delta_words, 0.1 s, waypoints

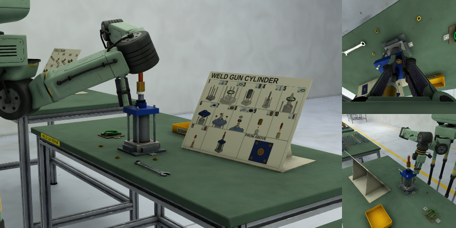R -158 236 1665, 15 99 -2, -18 5 98, 13. Base. Camera 408, 0 17 99, 100 0 0

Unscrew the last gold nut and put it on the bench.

R right 1 near 3 tipnear 3 ccw 16 close 3 B500500500
